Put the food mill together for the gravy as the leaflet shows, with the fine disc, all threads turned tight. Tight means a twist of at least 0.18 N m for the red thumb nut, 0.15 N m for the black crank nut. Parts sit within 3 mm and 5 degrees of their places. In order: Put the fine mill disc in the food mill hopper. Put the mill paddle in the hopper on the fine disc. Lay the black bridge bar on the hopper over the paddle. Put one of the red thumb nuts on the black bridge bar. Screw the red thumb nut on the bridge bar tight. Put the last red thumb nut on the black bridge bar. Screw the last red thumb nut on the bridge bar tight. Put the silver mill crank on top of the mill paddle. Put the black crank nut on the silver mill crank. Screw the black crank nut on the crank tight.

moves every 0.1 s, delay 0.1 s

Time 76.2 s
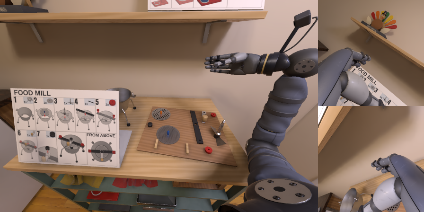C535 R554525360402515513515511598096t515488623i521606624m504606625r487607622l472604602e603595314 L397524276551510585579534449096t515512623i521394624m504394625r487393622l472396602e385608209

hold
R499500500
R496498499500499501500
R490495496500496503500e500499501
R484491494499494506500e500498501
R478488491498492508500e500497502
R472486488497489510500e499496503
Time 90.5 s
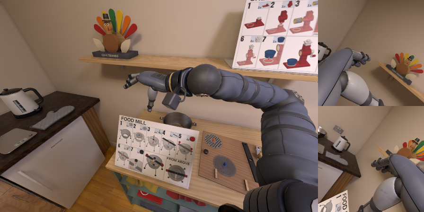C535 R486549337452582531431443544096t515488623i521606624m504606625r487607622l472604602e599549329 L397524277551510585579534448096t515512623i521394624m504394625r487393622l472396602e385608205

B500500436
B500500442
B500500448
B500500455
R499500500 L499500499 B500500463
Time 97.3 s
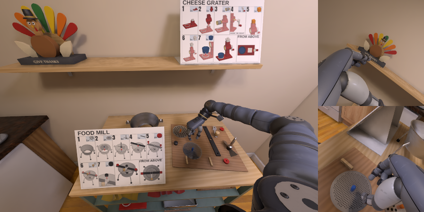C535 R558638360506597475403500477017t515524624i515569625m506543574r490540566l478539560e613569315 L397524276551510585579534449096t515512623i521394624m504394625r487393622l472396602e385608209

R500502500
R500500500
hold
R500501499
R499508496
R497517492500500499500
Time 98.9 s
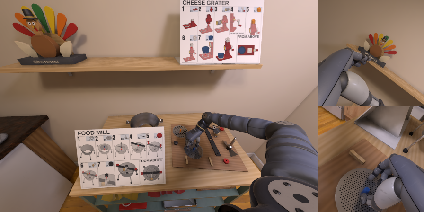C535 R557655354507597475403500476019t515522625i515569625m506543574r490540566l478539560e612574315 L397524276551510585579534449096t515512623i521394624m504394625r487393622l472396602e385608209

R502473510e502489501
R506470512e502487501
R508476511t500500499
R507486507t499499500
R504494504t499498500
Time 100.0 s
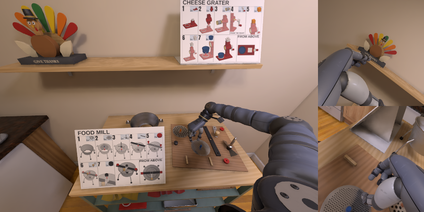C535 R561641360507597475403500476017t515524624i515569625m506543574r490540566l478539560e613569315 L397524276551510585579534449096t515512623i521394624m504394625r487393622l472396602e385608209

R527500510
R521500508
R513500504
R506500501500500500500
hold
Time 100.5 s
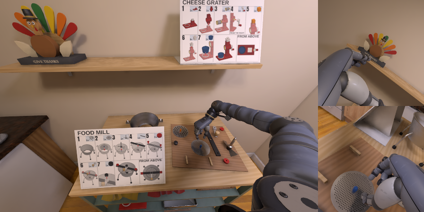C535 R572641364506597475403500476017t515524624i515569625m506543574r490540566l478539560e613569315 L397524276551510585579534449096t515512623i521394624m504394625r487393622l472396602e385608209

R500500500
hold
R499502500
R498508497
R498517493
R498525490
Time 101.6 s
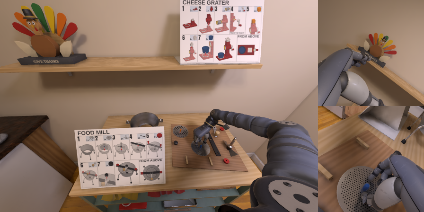C535 R572654359506597475403500476017t515524624i515569625m506543574r490540566l478539560e613574314 L397524276551510585579534449096t515512623i521394624m504394625r487393622l472396602e385608209

hold
Rt500504500i500497500
Rt500505500i500496500
Rt500505500i500496500
Rt500505500i500496500
Rt500504500i500496500
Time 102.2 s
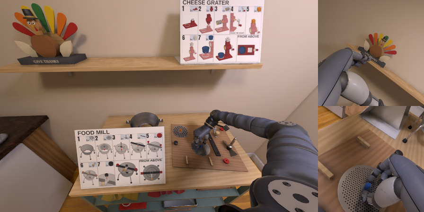C535 R572655359506597475403500476011t515528624i515566625m506543574r490540566l478539560e613574315 L397524276551510585579534449096t515512623i521394624m504394625r487393622l472396602e385608209

Rt500504500i500496500
Rt500504500i501495500
Rt500499500i501495500
Rt500499500i501495500
Rt500498500i500495500
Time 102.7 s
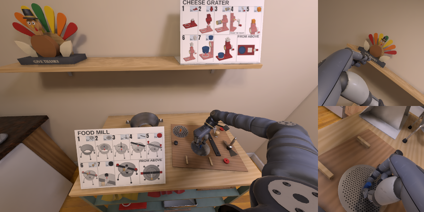C535 R572655359506597475403500476003t515533625i516560625m506543574r490540566l478539560e613574314 L397524276551510585579534449096t515512623i521394624m504394625r487393622l472396602e385608209

Rt500505499i500497499
Rt501511497i501492497m500500498r500500498l501501498
R500500500t501517495i502488495m500500497r500500497
Ri502486494l501500497
R499499500t502516495m500500497r500500497l501500497
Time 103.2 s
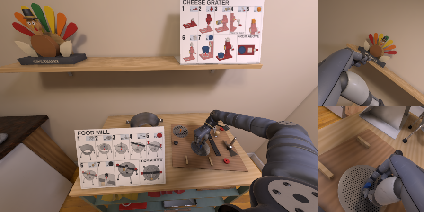C535 R572655359506597475403500476000t515534624i516556625m506543572r490540564l479540558e613574314 L397524276551510585579534449096t515512623i521394624m504394625r487393622l472396602e385608209

R499495500m500500497r500500497
R500489500m500500497r500500497l500500498
R501484500m500500497r500500497l500500498
R500481500
R500487500m500500497r500501497l500501498
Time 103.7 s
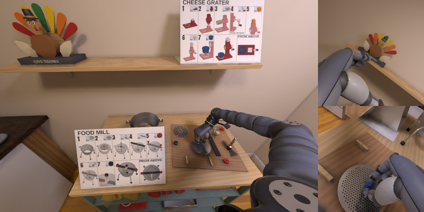C535 R572650359506597475403500476000t515535624i516556625m506544568r490540560l479540554e614572314 L397524276551510585579534449096t515512623i521394624m504394625r487393622l472396602e385608209

hold
Rm500500497l500501498
Rm500500497r499501498
R500498500
R499490500
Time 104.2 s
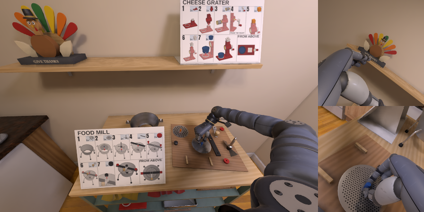C535 R572648359506597475403500476000t515535624i516556625m507544565r490541557l479541552e615571313 L397524276551510585579534449096t515512623i521394624m504394625r487393622l472396602e385608209

R496479501500501500500m500501499r500502499l500501499e504489497
R487464503500502500500
R476452506500503500500
R466449508500503500500
R459451510500503500500
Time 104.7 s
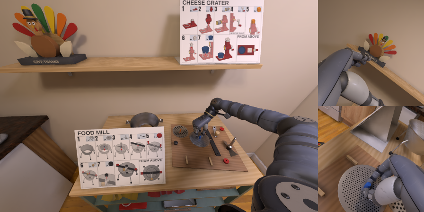C535 R565631361505597475402500480001t515535624i516556625m507545563r490543556l478542551e616567313 L397524276551510585579534449096t515512623i521394624m504394625r487393622l472396602e385608209

R453456512500504500500
R449462513500504500500
R445471514500504500500e473495526
R441479515500504500500e468495527
R438488516500505500500e463500527
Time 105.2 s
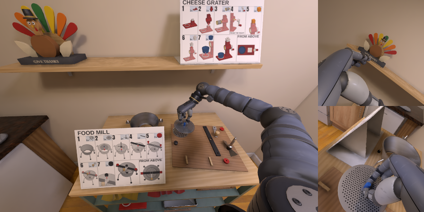C535 R538611368504597475401501486001t515535624i516556625m507545563r490543556l478542551e607564322 L397524276551510585579534449096t515512623i521394624m504394625r487393622l472396602e385607209

R437495516500505501500e460500526
R437500516501504501500
R438501516501504500500
R438502516501505500500
R439503516501505500500
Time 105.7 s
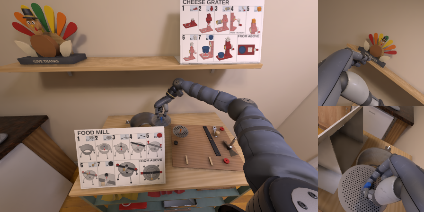C535 R504609377502597474400501494001t515535624i516556625m507545563r490543556l478542551e584564336 L397524276551510585579534449096t515512623i521394624m504394625r487393622l472396602e384607209

R447504514501504500500
R457505511501504500500
R471505507e472500503
R484505504501502501500e486498501
R494503502e494499501
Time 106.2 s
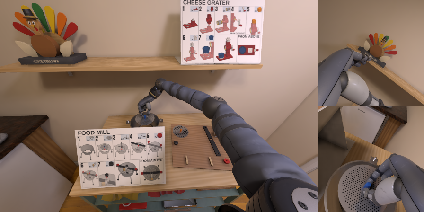C535 R482611382501597475400501501001t515535624i516556625m507545563r490543556l478542551e561565341 L397524276551510585579533449096t515512623i521394624m504394625r487393622l472396602e385608209

R499500501500501500500
hold
hold
R501510501
R502522503
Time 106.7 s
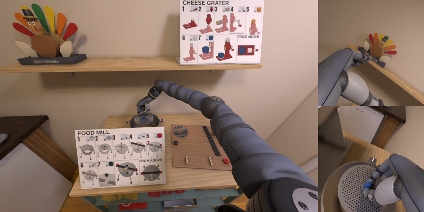C535 R479612383500597475400501502001t515535624i516556625m507545563r490543556l478542551e559565342 L397524276551510585579534449096t515512623i521394624m504394625r487393622l472396602e385608209

R502536503499500500500
R501544503
R500543502
R500533501
R500522499
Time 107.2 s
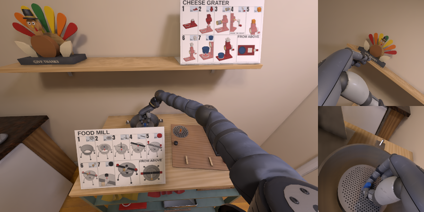C535 R480632384500597474400501502001t515535624i516556625m507545563r490543556l478542551e554574340 L397524276551510585579534449096t515512623i521394624m504394625r487393622l472396602e385608209

R501515499
R500511500
R500510500
R500505500
hold
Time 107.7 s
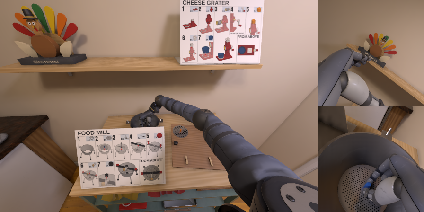C535 R480640384500597474400501502001t515535624i516556625m507545563r490543556l478542551e552579339 L397524276551510585579534449096t515512623i521394624m504394625r487393622l472396602e385608209

hold
Rt501512496i502490496
Rt500504499i500496499
R500500500t500499500i500501500
Rt500498500i500502500
Rt500497500i500503500
Rt500496500i499504500
Rt500495500i499505500m500499505r500498504l500498504
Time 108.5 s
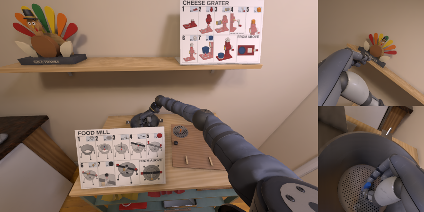C535 R480640385500597474400501502005t515532624i516560625m507545563r490543556l478542551e552579339 L397524276551510585579534449096t515512623i521394624m504394625r487393622l472396602e385608209

Ri499504500m500499504l500499503
Ri500503500m500499508r500498507l501498506
Rt500499500r500500504
R500499500r500500503l500500503
R500491500m500500502r500500502l500500502e503492502
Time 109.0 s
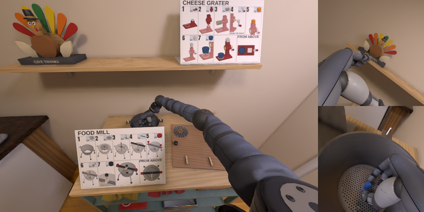C535 R480640385500597474400501502011t515528624i515565625m507543571r490541562l479539557e552579339 L397524276551510585579534449096t515512623i521394624m504394625r487393622l472396602e385608209

R500481500m500500502r500500502l500500502
R501467500r500500502
R501458499m499500502r500500502
R500455500t500501500
R500461500r500499501
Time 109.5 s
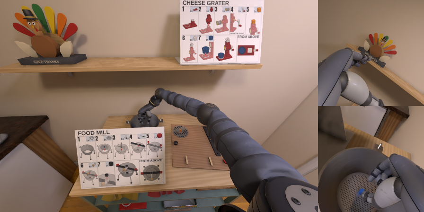C535 R480625385500597475400501502011t515528624i515565625m506543573r490541565l478539559e556573341 L397524276551510585579534449096t515512623i521394624m504394625r487393622l472396602e385608209

R500472500m500501501e502484503
R500483500
R500492500
hold
hold
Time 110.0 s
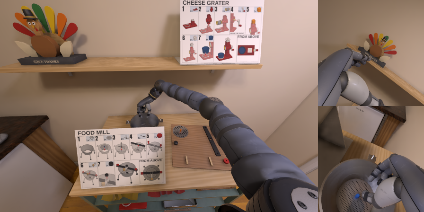C535 R480614385500597474400501502011t515529624i515565625m506544574r490540566l478539559e557566342 L397524276551510585579534449096t515512623i521394624m504394625r487393622l472396602e385608209

hold
hold
Re499508499
Re497514499
Re496517498
Re495517498
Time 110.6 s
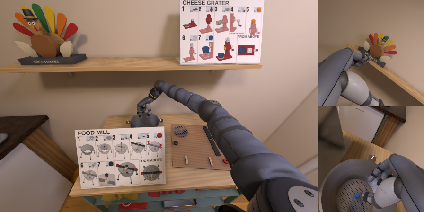C535 R480614384500597474400501502011t515529624i515565625m506544574r490540566l478539559e557569341 L397524276551510585579534449096t515512623i521394624m504394625r487393622l472396602e385608209

R500500500e494517497
Re492517497
Re492516496
Re491515496
Re490515496
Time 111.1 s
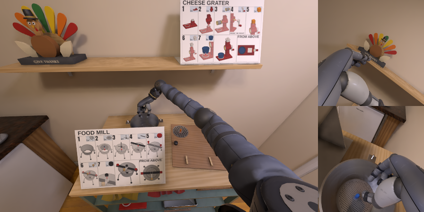C535 R480614385500597474400501502011t515529624i515565625m506544574r490540566l478539559e554578339 L397524276551510585579534449096t515512623i521394624m504394625r487393622l472396602e385608209

Re489515495
Re488514495
hold
hold
hold
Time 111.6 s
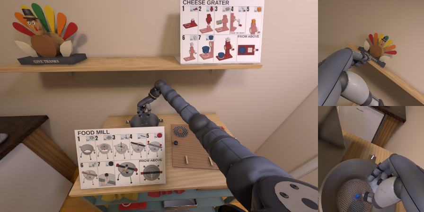C535 R480614385500597474400501502011t515529624i515565625m506544574r490540566l478539559e548585337 L397524276551510585579534449096t515512623i521394624m504394625r487393622l472396602e385608209

R506496499503503501500t500497500i499503500
R514491498507505502500t500495500i499505500
R526485495513507503500t500495500e541519491
R536480492518508503500i500503500
R544477490522508504500
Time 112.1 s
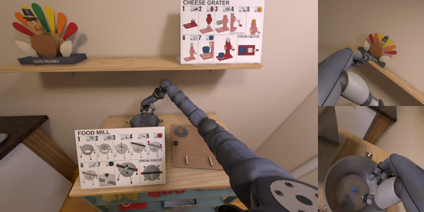C535 R488609384496599489401497510017t515524624i515569625m506544575r490540566l478539559e559590335 L397524276551510585579534448096t515512623i521394624m504394625r487393622l472396602e385608209

R548476489525508504500
R553476488525508504500
R557477487524508504500
R560480487521509503500
R562484488517509502500
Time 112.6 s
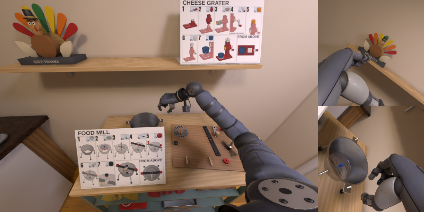C535 R516597380491593535404482522018t515524624i515570625m506544575r490540566l478539559e595595321 L397524276551510585579534448096t515512623i521394624m504394625r487393622l472396602e385608209

R559488489513508501500e557478452
R552492491509506499500e538489458
R549495492506506498500e521506462
R555497493503508497500e512517463
R562500492500509496500e506523464
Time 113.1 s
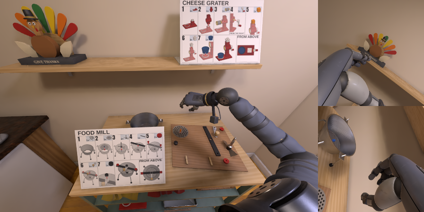C535 R543591376495585553407477529018t515524624i515570625m506544575r490540566l478539559e620589297 L397524276551510585579534448096t515512623i521394624m504394625r487393622l472396602e385608209

R566503491498510497500e501523468
R567506492495509498500
R567509493491509500500
R566512493488508503500
R565517493484507506500
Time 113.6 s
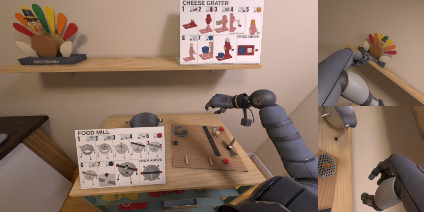C535 R577591371507587549412482544018t515523624i515570625m506544575r490540566l478539559e621599281 L397524276551510585579534449096t515512623i521394624m504394625r487393622l472396602e385608209

R565520494480507509500
R562523495476507512500
R557525496474506513500e511477507
R550526497474504514500e511472511
R543526497475504514500e508471517
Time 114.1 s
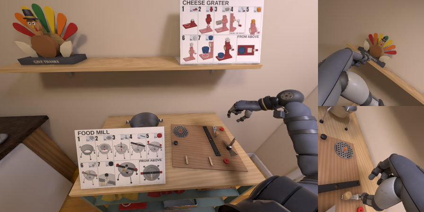C535 R610601367494599515421486560018t515523624i515570625m506544575r490540566l478539559e624595280 L397524276551510585579534449096t515512623i521394624m504394625r487393622l472396602e385608209

R536527497477504512500
R531528497479503510500
R523530496482504509500
R516533496485505508500
R507529495489503505500
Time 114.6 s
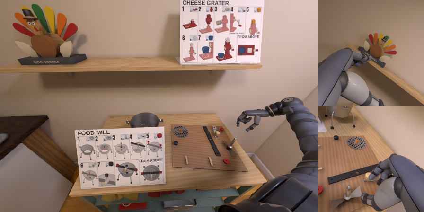C535 R628618363470592474429497570018t515523624i515570625m506544575r490540566l478539559e626580291 L397524276551510585579534449096t515512623i521394624m504394625r487393622l472396602e385608209

R500520496494502502500
R497512498
R498505499
hold
hold
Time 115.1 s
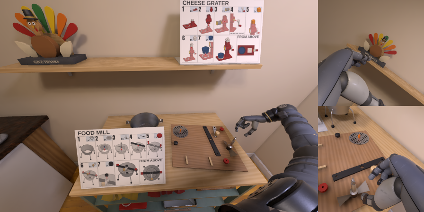C535 R629625362466588468431500572018t515523624i515570625m506544575r490540566l478539559e624581295 L397524276551510585579534449096t515512623i521394624m504394625r487393622l472396602e385608209

R499501500
R496507499
R491515498
R486526496
R482533493e500518485
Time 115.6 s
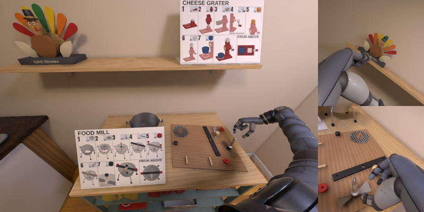C535 R626630361466588468431500572018t515523624i515570625m506544575r490540566l478539559e624584294 L397524276551510585579534449096t515512623i521394624m504394625r487393622l472396602e385608209

R484533491
R488527491500501500500
R492519493
R495512496
R498506498
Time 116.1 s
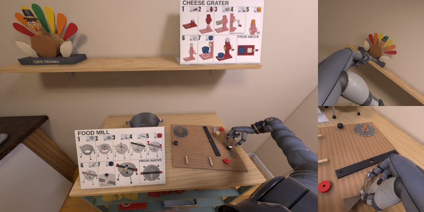C535 R619644357466588468431500573018t515523624i515570625m506544575r490540566l478539559e623592287 L397524276551510585579534449096t515512623i521394624m504394625r487393622l472396602e385608209

R499502499
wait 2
Rt500505500i500497500
Ri500496500
Rt500505500i500496500
Rt500504500i500496500
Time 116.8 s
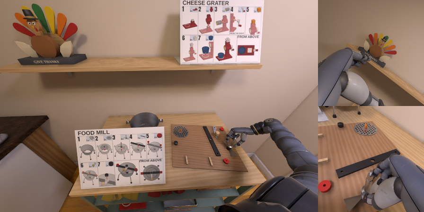C535 R619645357466588468431500573014t515527624i515568625m506544575r490540566l478539559e623593286 L397524276551510585579534449096t515512623i521394624m504394625r487393622l472396602e385608209

R500500500t500504500i500496500
Rt500504500i500496500
Rt500504500i500495500
Rt500504500i500495500
Rt500504500i500495500
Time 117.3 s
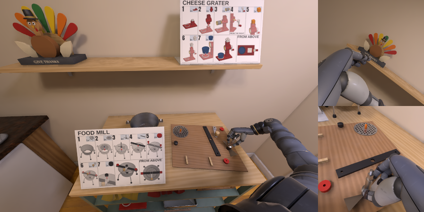C535 R619645357466588468431500573005t515533624i515562625m506544575r490540566l478539559e623593286 L397524276551510585579534449096t515512623i521394624m504394625r487393622l472396602e385608209

Rt500499500i501495500
Rt500503499i500497499
Rt500507497i501493497m500500498r500500498l501500499
Rt501513496i501490496m500500497r500500497l501500497
hold
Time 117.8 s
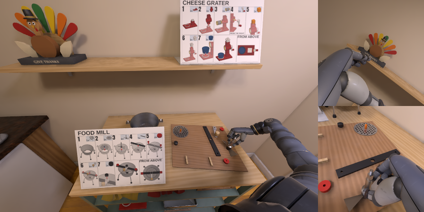C535 R619645357466588468431500573002t515534624i516559625m506544574r490540565l479539559e623593286 L397524276551510585579534449096t515512623i521394624m504394625r487393622l472396602e385608209

R500499500i502490497m500500497r500500497
R500495500m500500497r500500497l500500498
R500491500m500500497l500500498
R500486500m500500497r500500497l500501498
R500484500
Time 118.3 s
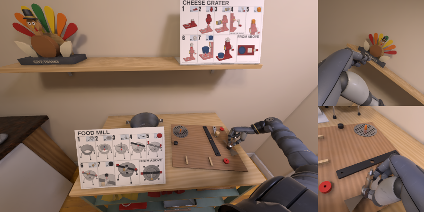C535 R619643357466588468431500573002t515535624i516559625m506544569r490540561l479540555e623592286 L397524276551510585579534449096t515512623i521394624m504394625r487393622l472396602e385608209

R500488500t502510497m500500497r500501497l500501498
hold
Rm500500497l500501498
Rm500500497r499501498l500501498
R499498500
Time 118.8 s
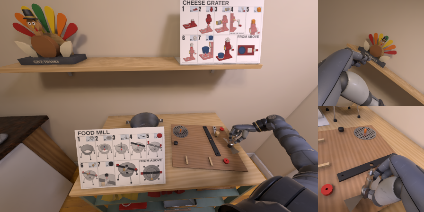C535 R619639357466588468431500573002t515535624i516559625m506544565r490541558l478541552e624591285 L397524276551510585579534449096t515512623i521394624m504394625r487393622l472396602e385608209

R498491501
R496481504500502500500m500501499r500502499
R487468515500503500500
R477460525500504500500e503484511
R470459534500505499500
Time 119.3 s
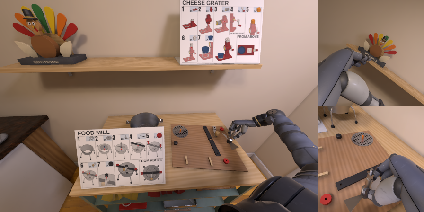C535 R614629362465588469433500575002t515535624i516559625m506545563r490543556l478542551e625589286 L397524276551510585579534449096t515512623i521394624m504394625r487393622l472396602e385608209

R465463538500505500500
R464468538501504500500
R463472536501504500500
R460475535500505500500
R454476535501505500500t503510497
